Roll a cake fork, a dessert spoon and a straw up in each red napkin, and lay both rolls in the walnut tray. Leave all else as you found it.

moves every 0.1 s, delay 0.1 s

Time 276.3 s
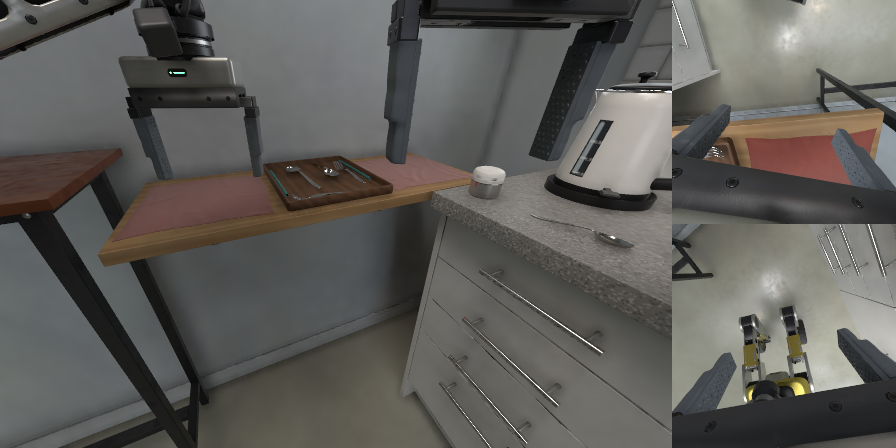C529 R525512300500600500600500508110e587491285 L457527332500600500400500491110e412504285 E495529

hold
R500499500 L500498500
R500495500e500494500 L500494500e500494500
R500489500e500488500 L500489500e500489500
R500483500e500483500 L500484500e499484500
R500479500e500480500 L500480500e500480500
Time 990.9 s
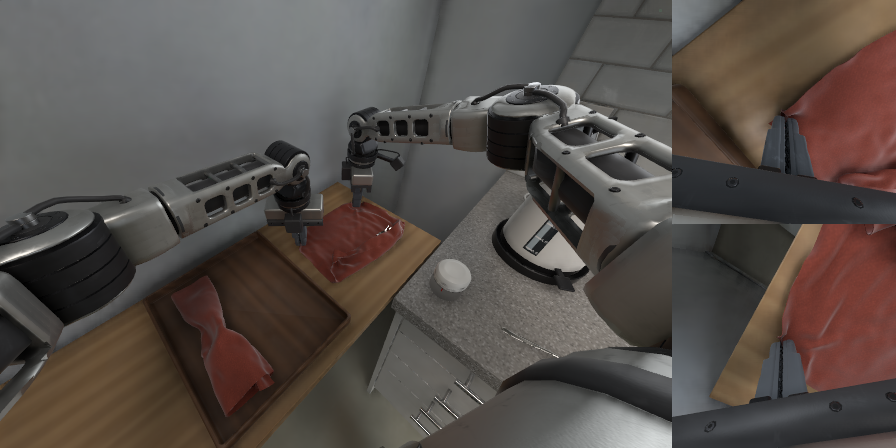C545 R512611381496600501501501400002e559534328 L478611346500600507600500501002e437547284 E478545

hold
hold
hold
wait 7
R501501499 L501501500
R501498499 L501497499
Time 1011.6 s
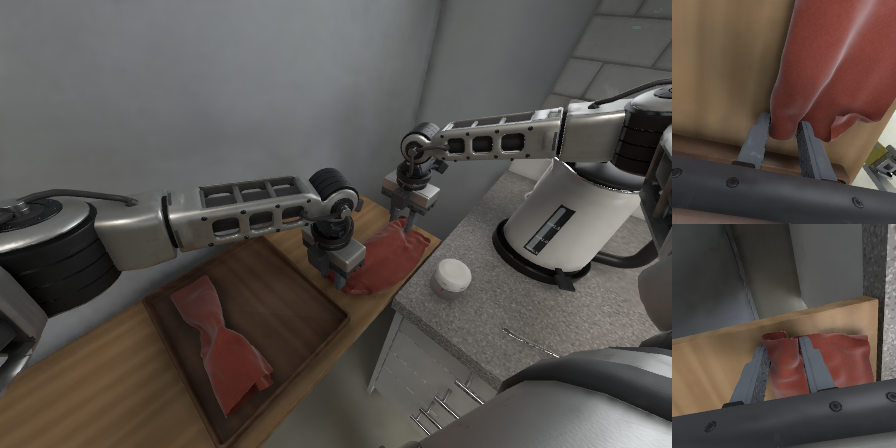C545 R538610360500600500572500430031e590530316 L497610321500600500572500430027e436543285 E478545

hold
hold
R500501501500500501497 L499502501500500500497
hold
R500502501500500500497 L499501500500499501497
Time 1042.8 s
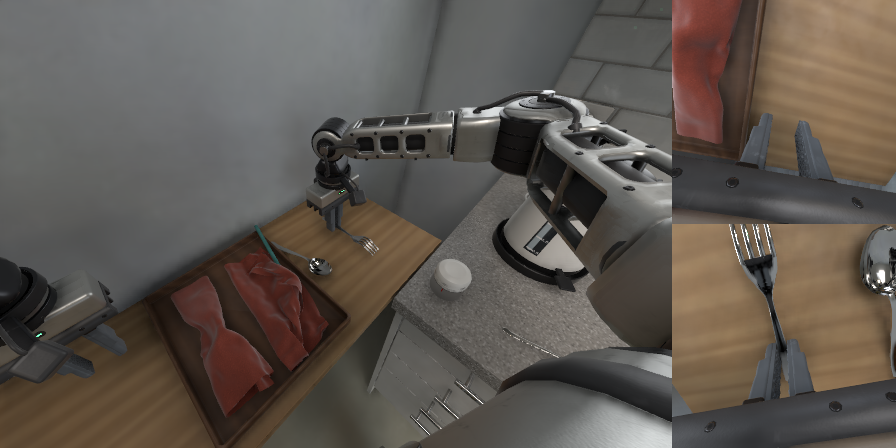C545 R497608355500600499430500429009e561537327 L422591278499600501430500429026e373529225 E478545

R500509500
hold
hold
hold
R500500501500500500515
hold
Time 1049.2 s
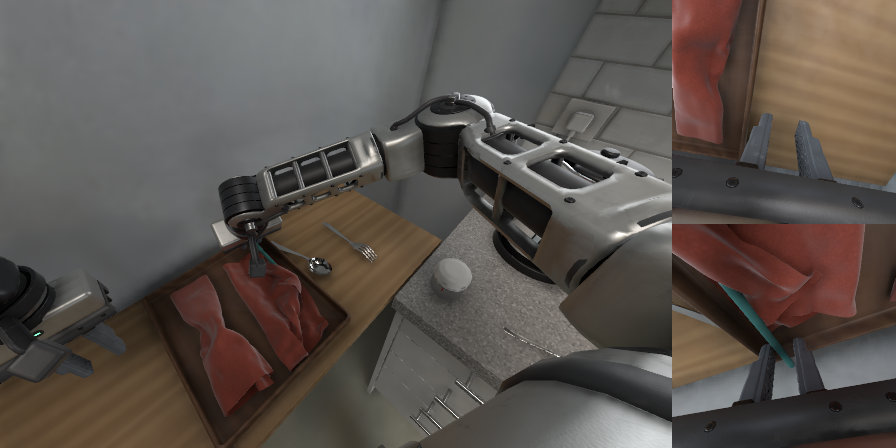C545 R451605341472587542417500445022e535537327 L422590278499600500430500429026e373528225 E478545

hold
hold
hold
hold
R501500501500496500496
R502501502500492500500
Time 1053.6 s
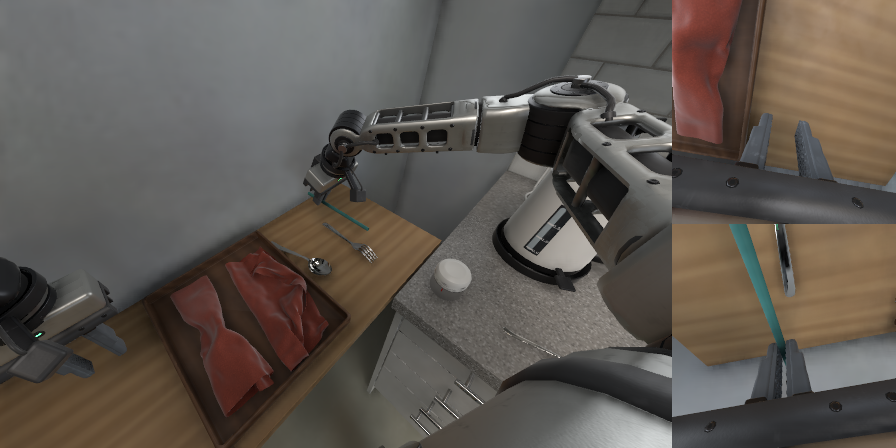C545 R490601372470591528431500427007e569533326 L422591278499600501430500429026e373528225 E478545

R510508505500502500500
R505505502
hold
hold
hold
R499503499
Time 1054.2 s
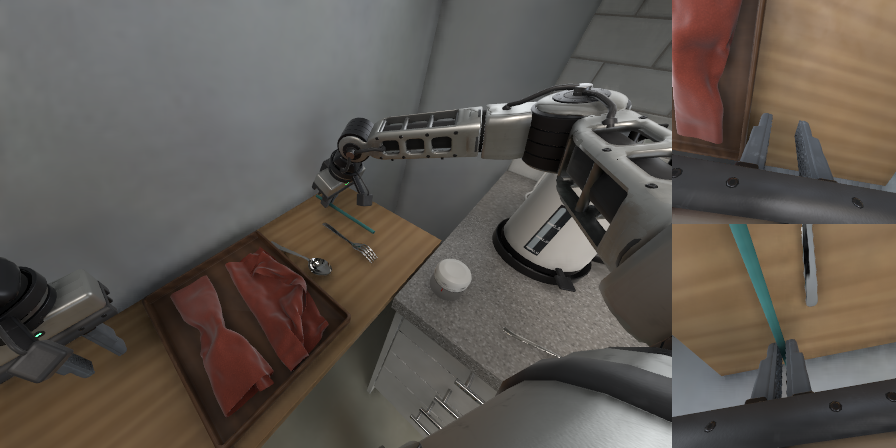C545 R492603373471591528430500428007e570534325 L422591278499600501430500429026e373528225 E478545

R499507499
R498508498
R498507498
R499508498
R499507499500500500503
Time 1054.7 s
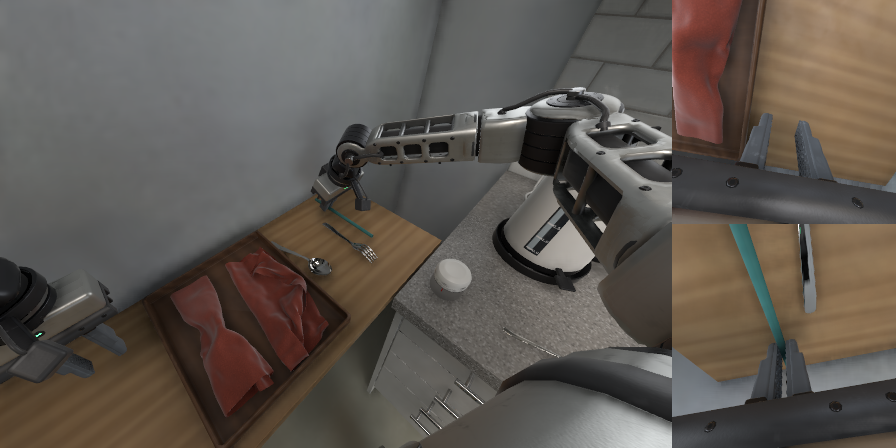C545 R491607372471591528430500428007e569536326 L422591278499600501430500429026e373528225 E478545

R499504500
R500501500500500500511
R500500500
hold
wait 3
R500493500
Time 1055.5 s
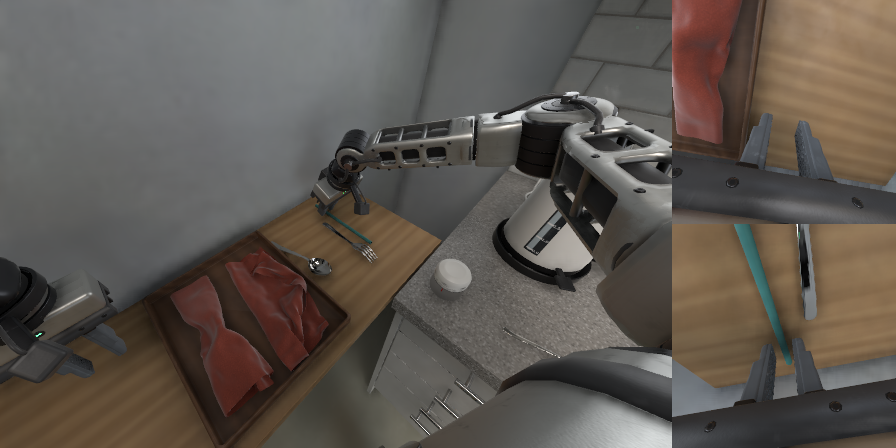C545 R491608372471591528430500428020e569536326 L422591278499600501430500429026e373528225 E478545

R501486500499499498500
R501481499497498497500
R501479495495497496500
R497479487495496494500
R493482478494495493500e489485503 Le500501500
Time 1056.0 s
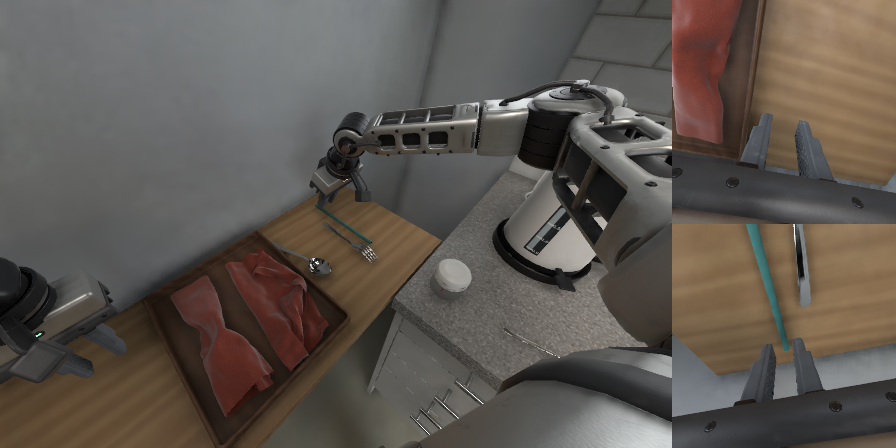C545 R492599371475594523433500426020e568531326 L422591278499600500430500429026e373528225 E478545

R489487469494495493500
R487492462494495492500
R490496462494496492500
R492498465494496493500
R491502467494497493500
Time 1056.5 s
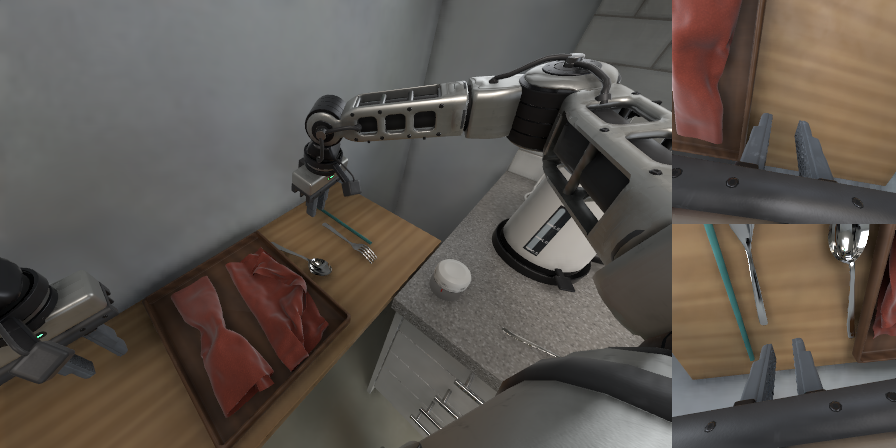C545 R486594353487599511440501420020e561527327 L422591278499600500430500429026e373528225 E478545

R490505468495497493503
R492507469496497494500
R494507471496497495500
R496507478497498496496
R496507485498499497500
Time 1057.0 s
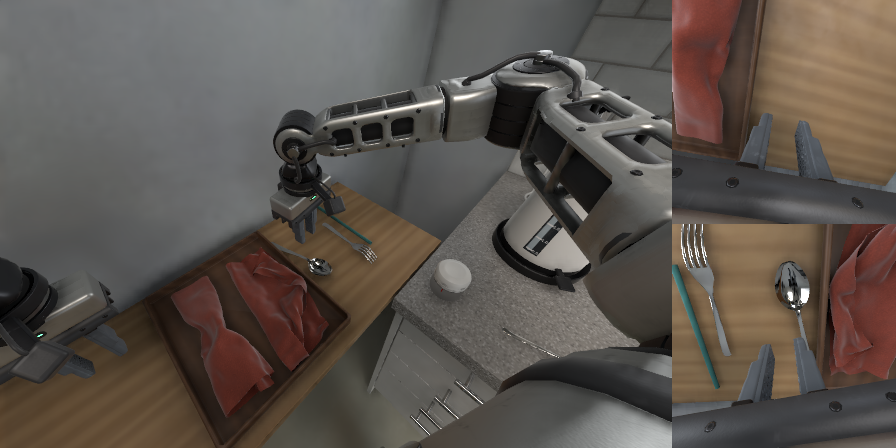C545 R482597336498600502444501417023e553527328 L422591278499600500430500429026e373528225 E478545

R497505492
R499502498499500500506
hold
hold
hold
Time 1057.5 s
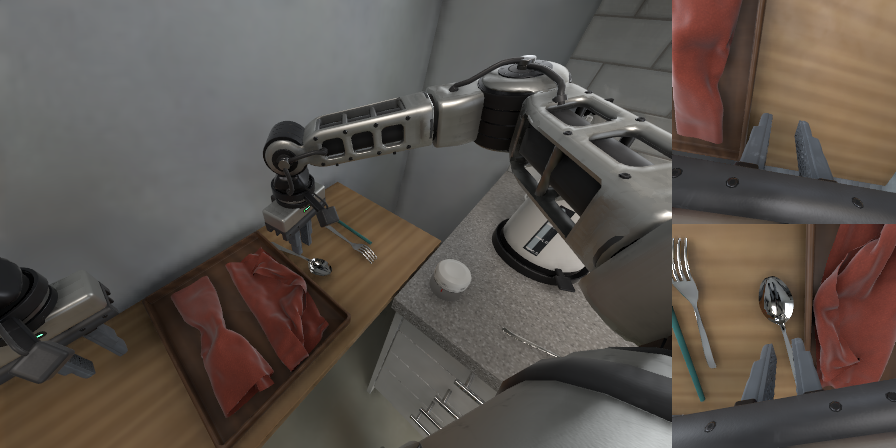C545 R481599333499600500445500417019e552528328 L422591278499600501430500429026e373528225 E478545

hold
R500502500
R499506501500500500503
R498511500
R497514500500499500496
R498516500e493504499
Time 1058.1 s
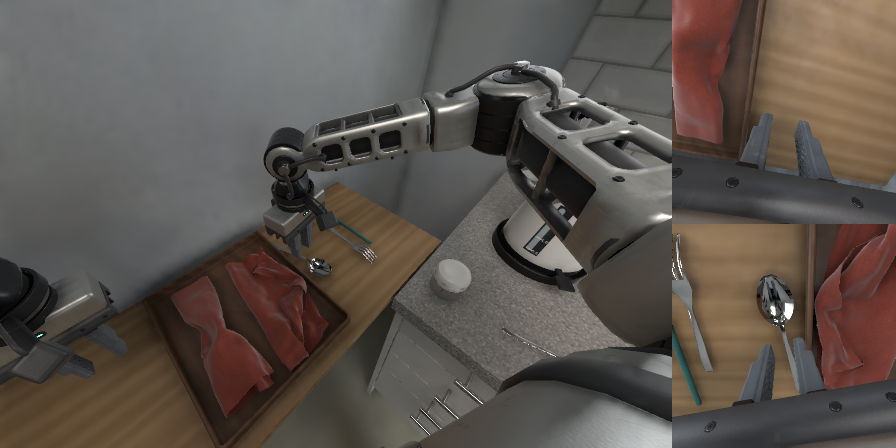C545 R480603333499600500445500416017e550530328 L422591278499600500430500429026e373528225 E478545

R499516500500500499500e494504500
R499512500
R500508499
R500504500
hold
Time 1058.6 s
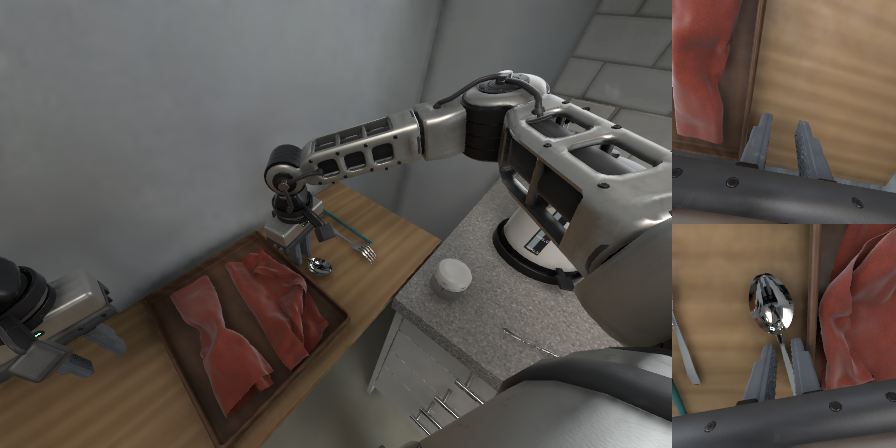C545 R480608333500600500445500416017e549532328 L422591278499600501430500429026e373528225 E478545

hold
R500500500500500500483
hold
hold
hold
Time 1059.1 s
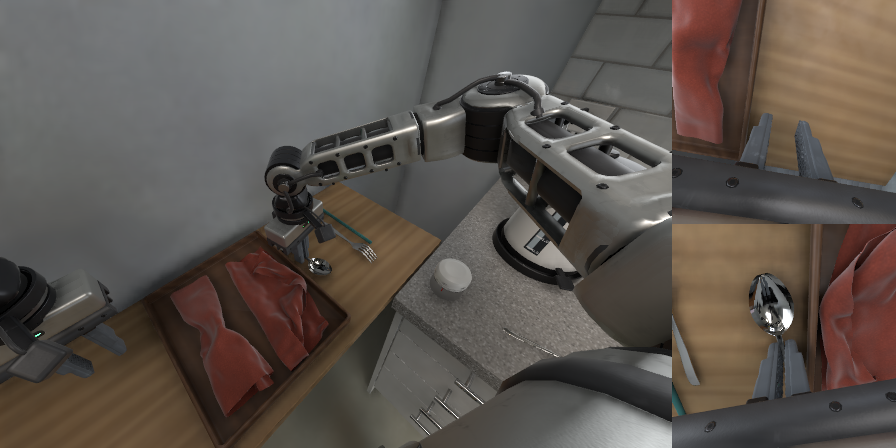C545 R480609333500600500445500416005e549532328 L422591278499600500430500429026e373528225 E478545

hold
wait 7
R500494500
R502488501
R504483503500501500500
R507481505500502500500
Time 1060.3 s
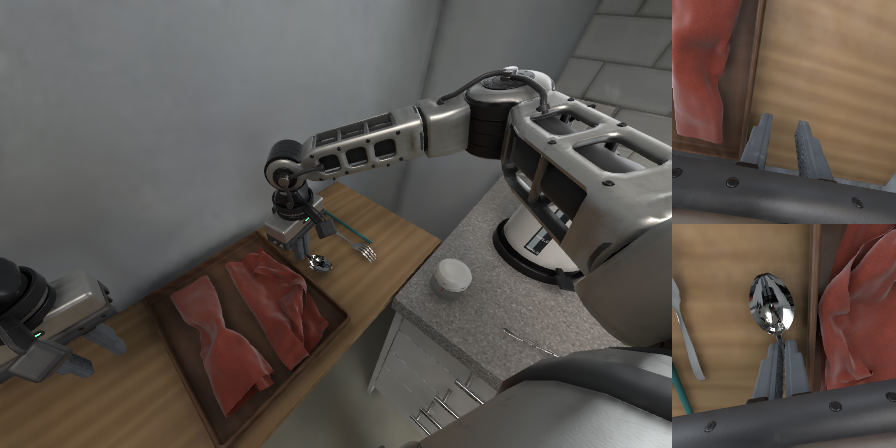C545 R481604334500600501445501417005e550530328 L422591278499600500430500429026e373528225 E478545

R511484511500503500500
R516489517500504500500
R520492522500504500500
R522493525500504500500
R523495526500504500500
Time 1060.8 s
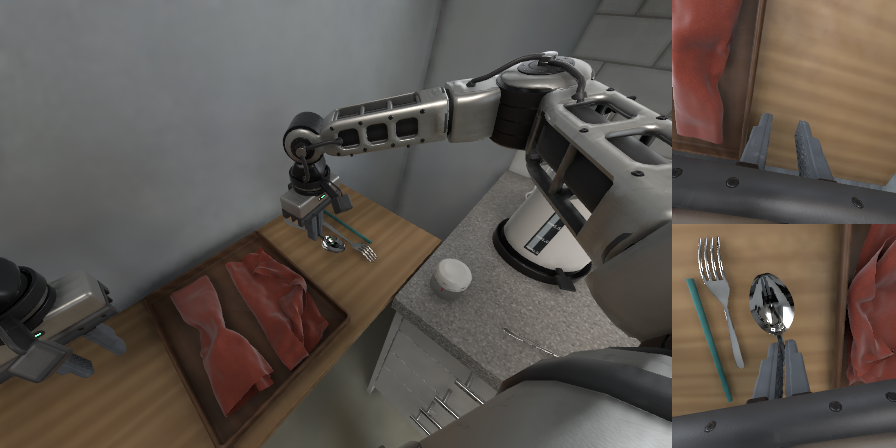C545 R490598344500600500439500421005e559527328 L422591278499600501430500429026e373528225 E478545

R523497526500504500500
R523499526500504500500
R523501526500504500500
R523503526500504500500
R522504525500503500500
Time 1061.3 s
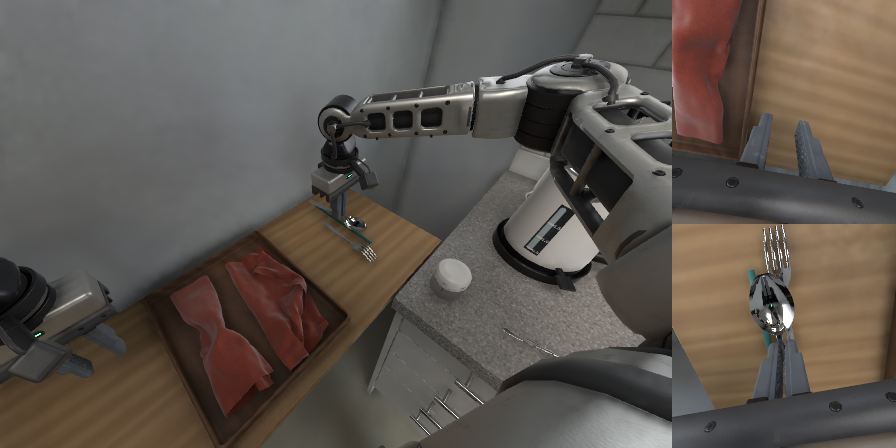C545 R502598358500600500433500426005e566528326 L422591278499600501430500429026e373528225 E478545

R520506522500503499500
R516509518501503499500
R511514513501502500500
R508519508
R505519505
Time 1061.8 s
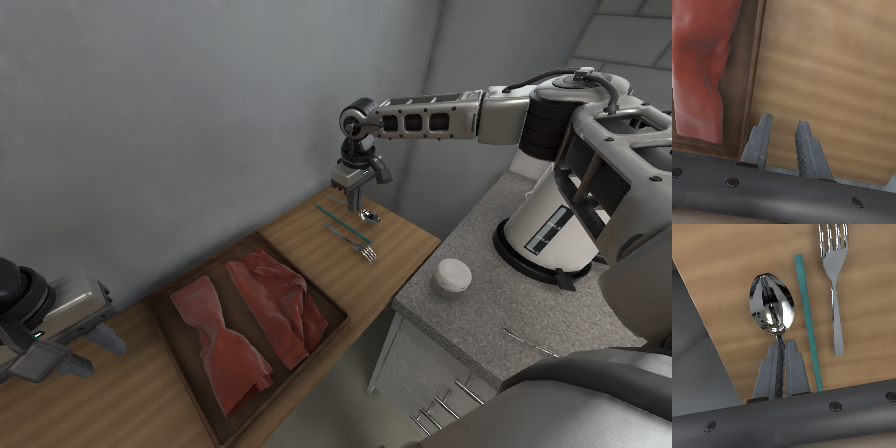C545 R510604367500600500430500428005e568532326 L422591278499600501430500429026e373528225 E478545

R502515503
R500508501e497500501
R500502500
hold
R500500500
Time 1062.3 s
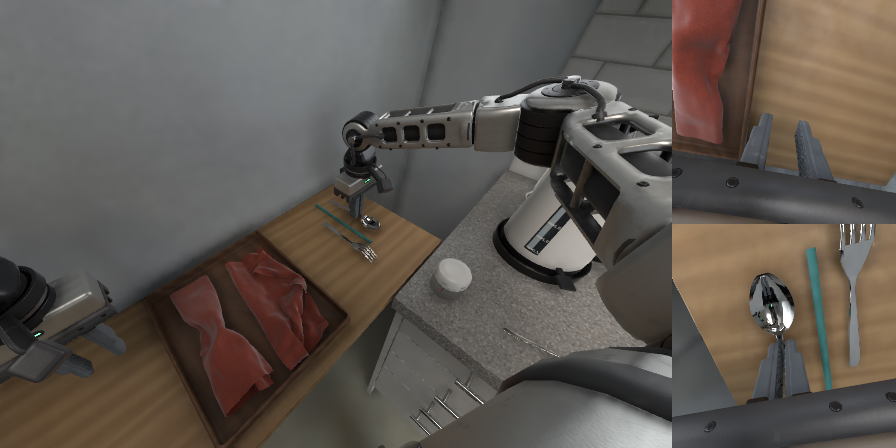C545 R511608367500600501430500428005e567532326 L422590278499600501430500429026e373528225 E478545

R500500500500500500515
hold
hold
hold
hold
hold
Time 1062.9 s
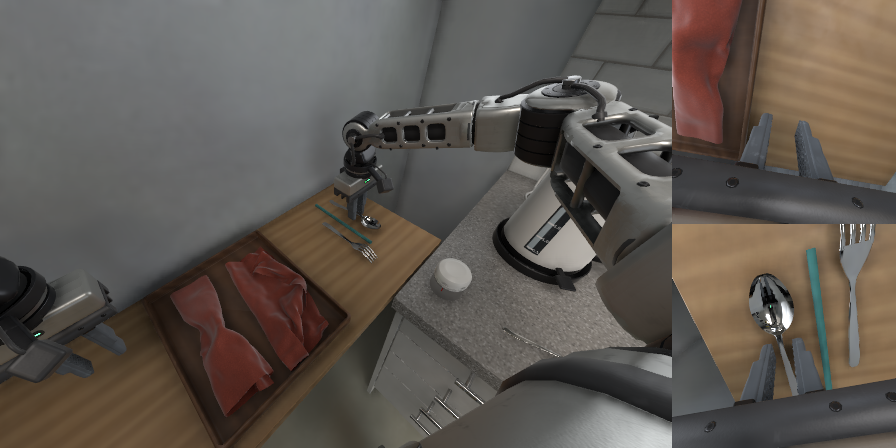C545 R511608367500600501430500428020e567532326 L422590278499600501430500429026e373528225 E478545

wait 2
R499493500 L505499502500501500500
R499485500499499500500 L511497505500503500500
R499478500499498500500 L518496509499506500500
R498475499500496500500 L525496511499509500500
R493477496501492502500 L530496512500511499500
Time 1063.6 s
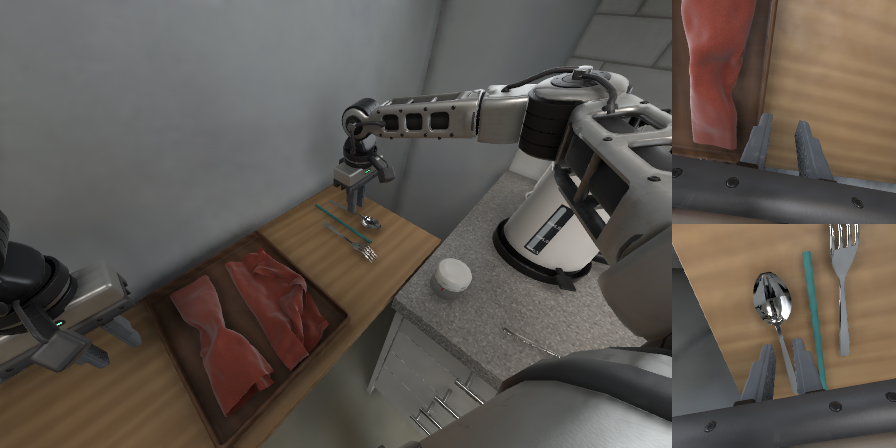C545 R510600367500600500433500426020e568529326 L429589281499600500424499435026e375527234 E478545

R486483492502489504500 L531496512500511499500
R476488486503487505500 L532497511500511500500e515495534
R468491482503486505500 L533499510500511500500e518494534
R463493478503486505500 L533499510500512499500
R462495476503487505500 L533500510500512499503
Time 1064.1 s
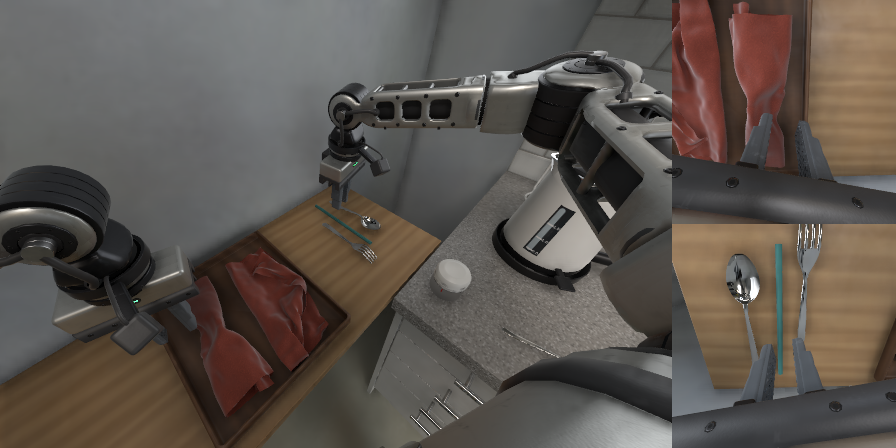C545 R496593359491599504452499412020e566526326 L447588287500600499412500453026e384525253 E478545

R463495478503487506500 L533501509500511500500
R465497480502486505500 L532503508500510500496
R466499483501486505500 L533504509501510500500
R467501484501486505500 L533505511501511500500
R469503484501486505500 L535505510500511499500
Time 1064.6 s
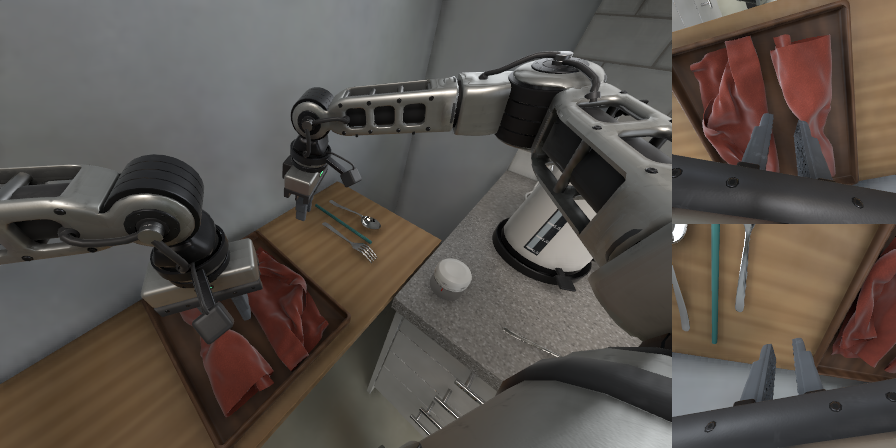C545 R477592348480598504477499403020e557528328 L465590292499600500404499472025e398527268 E478545

R471504484500486504500e481504502 L535505508500511499500
R471506484500486504500e480504501 L534507506500510500500
R471507484500486505500 L533510504500510500503
R474507485501487504500 L530510504500510500500
R477505487501488504500 L527508506501509499495
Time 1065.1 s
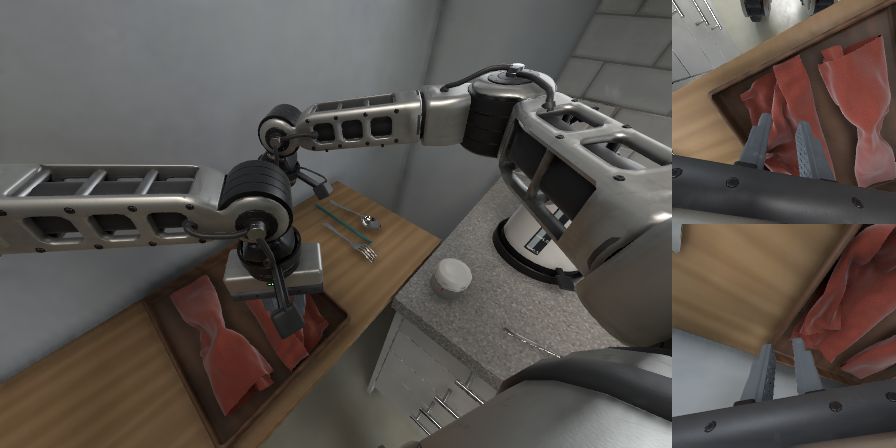C545 R462595340472596499503499400020e547531328 L483594296499600499400499491028e414530279 E478545

R483506489500491503500 L521508505501507499500
R489505493500494502500 L514506503500504500500
L506503501500502500500
R498500499
L500500500
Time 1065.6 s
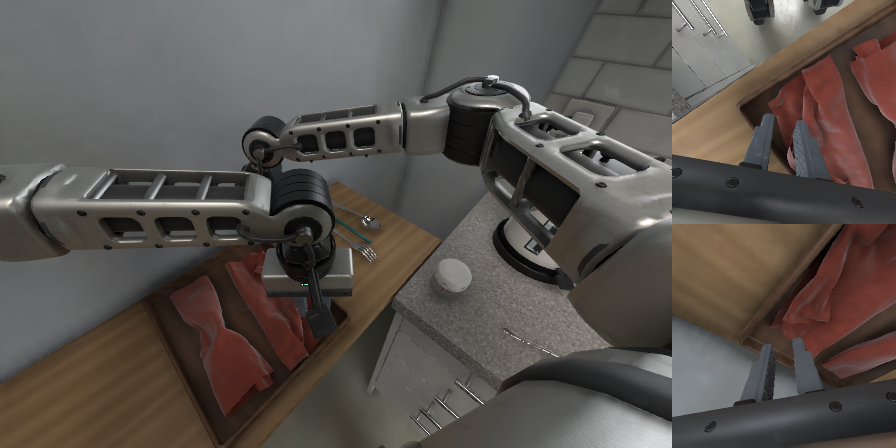C545 R456597336470595496513500401020e543533328 L490596297500600500400500499023e420532282 E478545

R500500500
hold
R500500500500502500500 L500501500
R499501500500505500500 L500502500
R499501501500508500500 L500504501
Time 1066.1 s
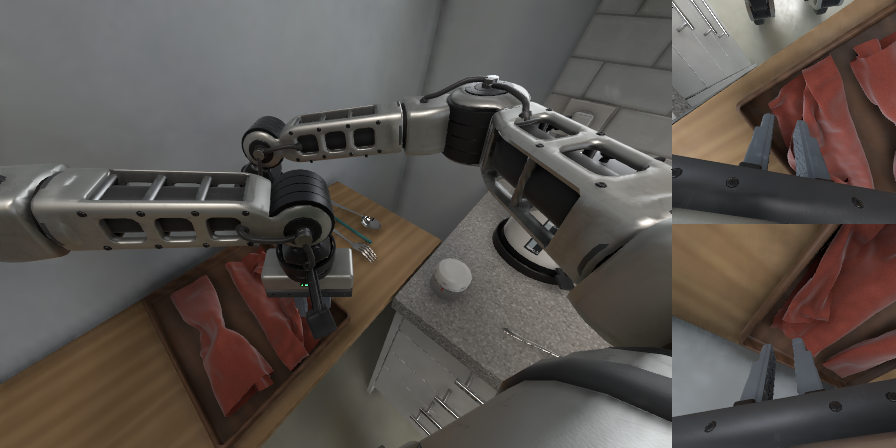C545 R456597336469595497510500400020e543533328 L490597297500600500400500499023e420532282 E478545

R500501501500510500500 L501505501
R500501502500512500500 L502506501
R499502502500514501500 L501507500
R498503502500514501500 L501507499
R498504502500514500504 L501507500
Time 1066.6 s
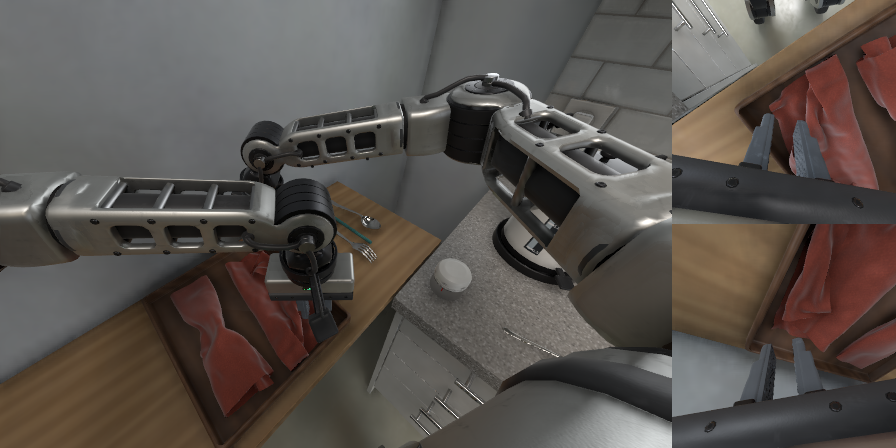C545 R456598337469595504486500401020e543532328 L490600298500600500400500499023e421534282 E478545

R498504500500514500500 L501507501
R499504500500515501497 L500507501
R499504501501515501500 L500506500
R498505501501514500500 L500506500
R498505501500514500500 L500507500
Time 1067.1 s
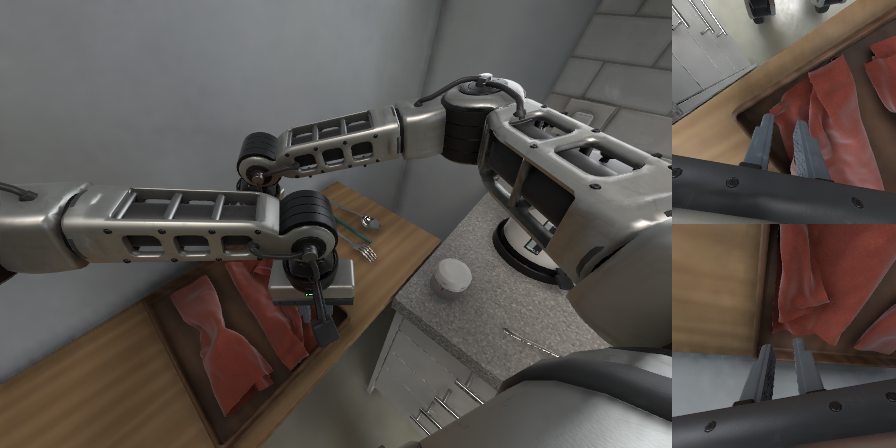C545 R455600338470595513460500408021e541532328 L491604298500600500400500499023e421536282 E478545

R498506501500514500500 L500507500
R499507501500514500500e492499499 L501506500
R500508502500514500500 L501506501
R499509501500513501500 L500506501
R499510499500512500500 L500505500
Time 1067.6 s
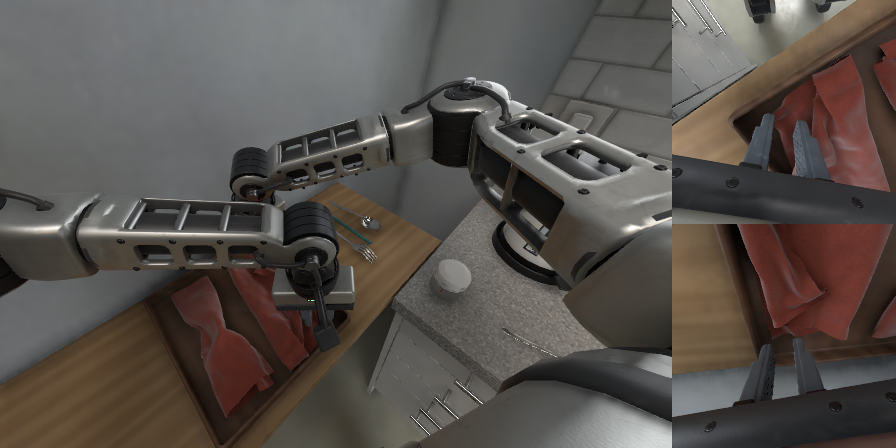C545 R454605338474594520437500422021e538534327 L491608298500600500400500499023e422538282 E478545

R499508500500509500500 L500504500
R499506500500506500500 L500504500
hold
R500501500
hold
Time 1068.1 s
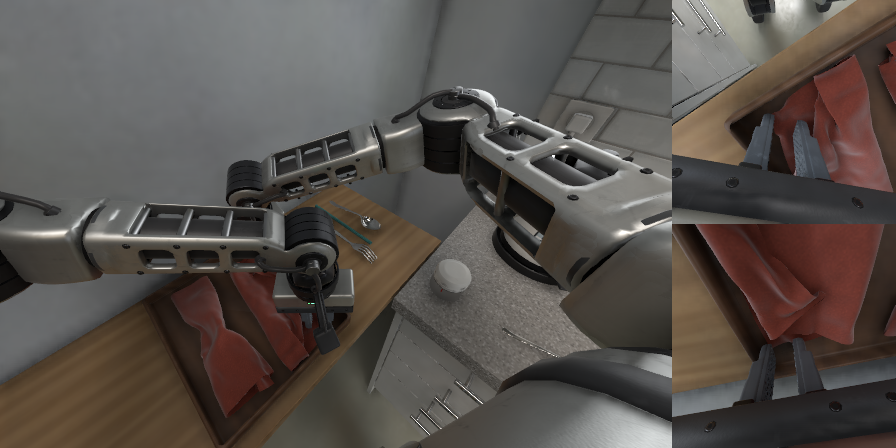C545 R454607338477595523430500429021e536535327 L491609298500600500400500499023e422539282 E478545

hold
L500501500
R499501501 L500502500
R499503501 L500503500
R499504501
R499503501 L500503500
R499503501
